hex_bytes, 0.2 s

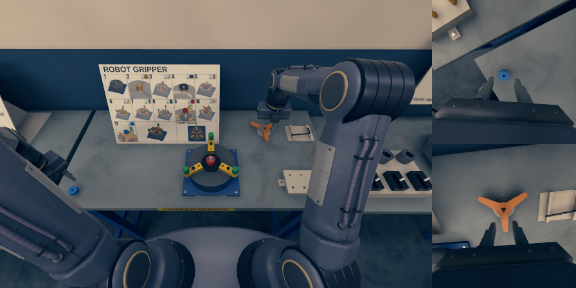R 207 584 496, 0 100 0, 100 0 -1, 35. L -495 585 253, 0 100 0, 50 0 86, 45. Base. Head 0 54. Camera 645, 0 81 58, 100 0 0

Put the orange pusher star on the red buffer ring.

8008097FE800800800AD67ED80A7FF800800800966800800800800800
